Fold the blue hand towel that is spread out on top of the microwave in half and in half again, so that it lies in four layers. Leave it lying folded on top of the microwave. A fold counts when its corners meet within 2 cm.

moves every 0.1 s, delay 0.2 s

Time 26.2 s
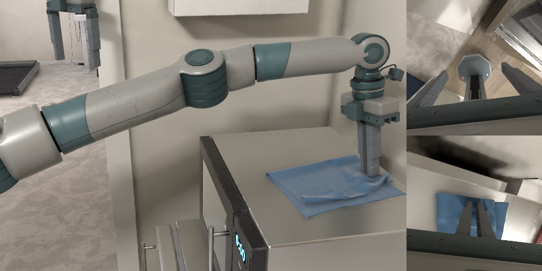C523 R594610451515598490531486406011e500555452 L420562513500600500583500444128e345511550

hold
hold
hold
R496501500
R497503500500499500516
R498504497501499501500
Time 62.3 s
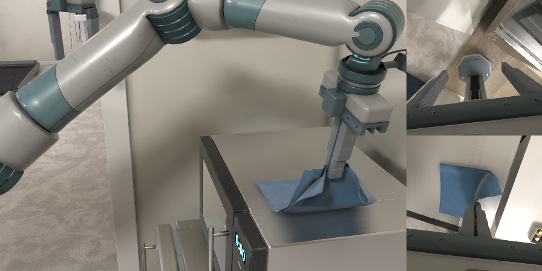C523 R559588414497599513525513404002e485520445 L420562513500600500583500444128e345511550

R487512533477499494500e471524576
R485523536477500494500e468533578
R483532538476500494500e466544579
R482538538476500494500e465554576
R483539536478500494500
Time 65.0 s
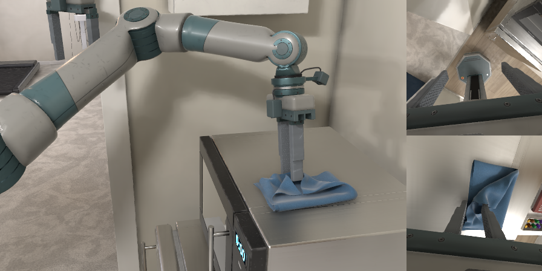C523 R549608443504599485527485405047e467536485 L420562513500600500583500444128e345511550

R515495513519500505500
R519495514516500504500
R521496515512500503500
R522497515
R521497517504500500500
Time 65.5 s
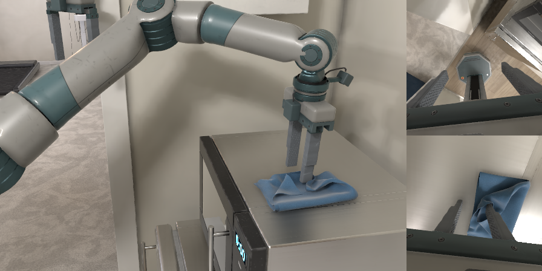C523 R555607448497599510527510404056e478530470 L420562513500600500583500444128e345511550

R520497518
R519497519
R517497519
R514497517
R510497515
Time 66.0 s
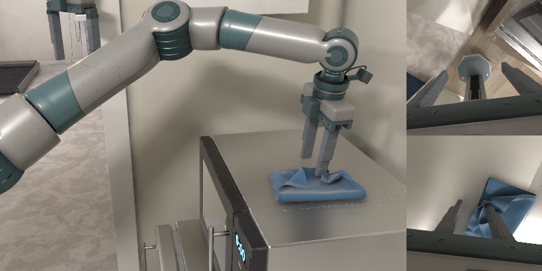C523 R564606456496599514527515405056e484535465 L420562513500600500583500444128e345511550

R505497510
hold
hold
hold
hold
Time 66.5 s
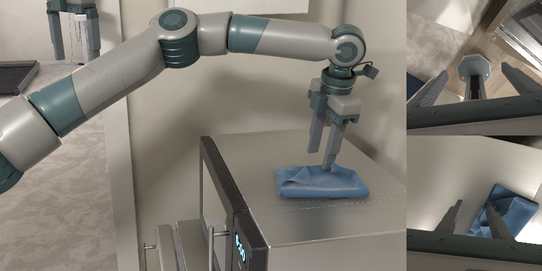C523 R568606461496599514527515405056e486537465 L420562513500600500583500444128e345511550

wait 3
R498499499
hold
hold
R497486495500502500500
R496474490500505500480e500488490
R497466481501511500500
R500468473501518500469
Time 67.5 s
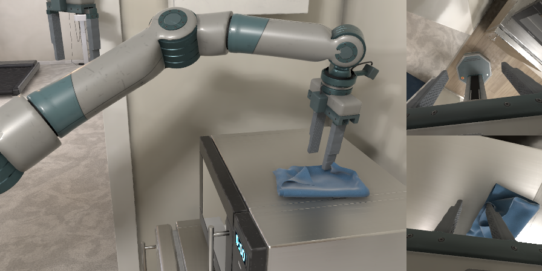C523 R568604460496599515526515405056e486536464 L420562513500600500583500444128e345511550

R504477465501523500500
R508486462501524501494
R511497461502524500500
R512505463502523500500
R509514470501519500500
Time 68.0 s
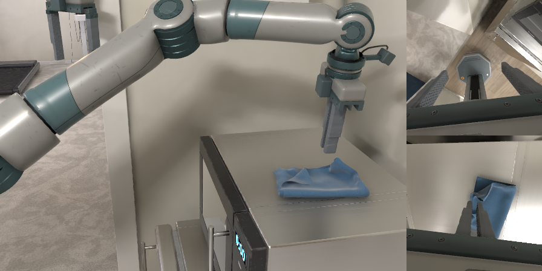C523 R570594446501599517496517402011e487531456 L420562513500600500583500444128e345511550

R506518479500513500500
R502515488500507500500
hold
hold
hold
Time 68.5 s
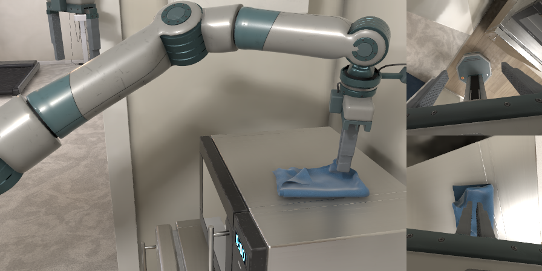C523 R574600438504598518478518404011e490534453 L420562513500600500583500444128e345511550

hold
R497508502
R496516504500500499500
R496521504
R497519502
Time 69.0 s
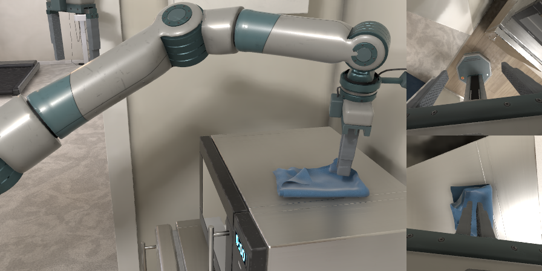C523 R573603438504598518477518404011e490535455 L420562513500600500583500444128e345511550

R498513500
R498508499
R498504499
hold
hold
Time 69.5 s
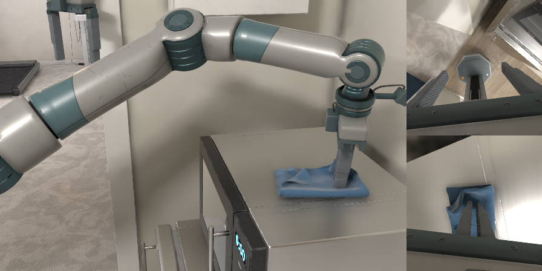C523 R573609438504598518477519404011e490537457 L420562513500600500583500444128e345511550

hold
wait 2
R498499500
R498502500499500500513
R498503502500500500500
R499503505501500500516
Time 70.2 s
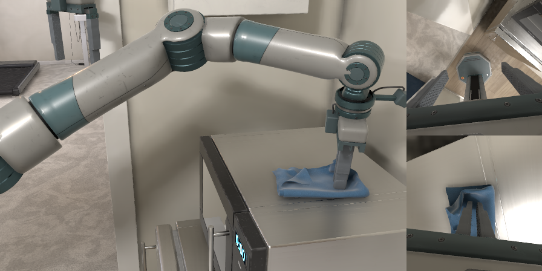C523 R573609438504598518477518404023e490537457 L420562513500600500583500444128e345511550

R500502508
R502502509502500500515
R502501511500500500500
R502501511499501501514
R502502512496500501500
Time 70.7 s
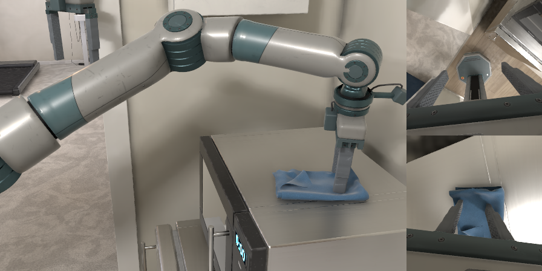C523 R573609441505598518477518404054e490538458 L419562513500600500583500444128e345511550

R502502511494500502510
R501502510493500501500
R501502508494501501500
R500501507496500501500
hold
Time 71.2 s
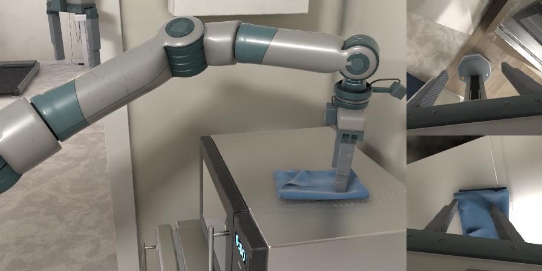C523 R575609446502600508477508403078e490542461 L420562513500600500583500444128e345511550

hold
hold
hold
R498487500501498500500e504510499
R497476499501496500490e504506496
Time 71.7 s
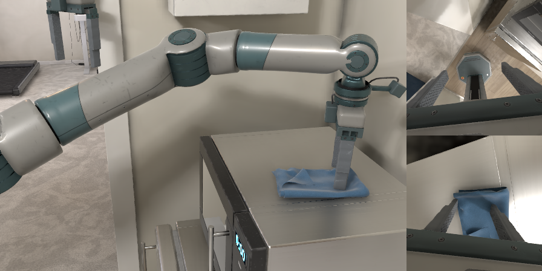C523 R575609447502600507477507403078e491547463 L420562513500600500583500444128e345511550

R495472498500489500500
R491476496500483500487
R489482495500478500500
R487486493500476499486
R486490492499475499500
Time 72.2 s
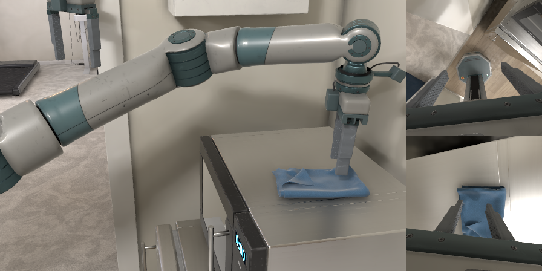C523 R573601446500600507493507400055e491546463 L420562513500600500583500444128e345511550

R485493492499475499487
R485495492499475500500
R484498491499475500486
R484500491499475500500
R484503491500475500497
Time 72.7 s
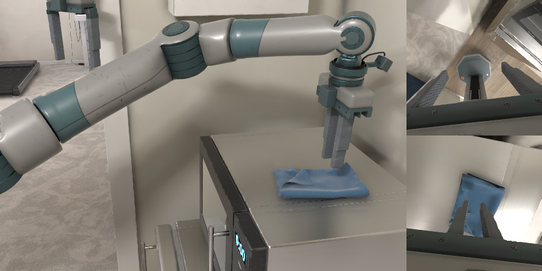C523 R568599443499600506529506405014e489543465 L420562513500600500583500444128e345511550

R485505492499476500500
R486507492499476500500
R488509493499476499500
R489511494499477500500
R491515496500482500500
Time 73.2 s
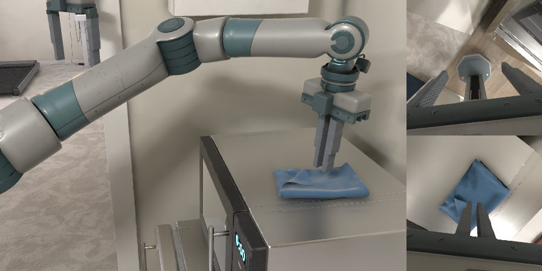C523 R562602439497600505563506423011e486542468 L420562513500600500583500444128e345511550

R493518497500488500500
R496515498500494500500
hold
hold
hold
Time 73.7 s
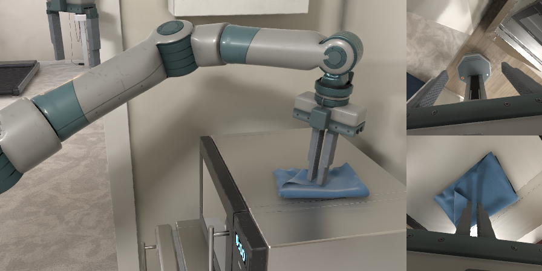C523 R561608438496600504574506433011e486544470 L420562513500600500583500444128e345511550

hold
R498501499
R498506499499500499500
R499510499
R499511500
R498509500
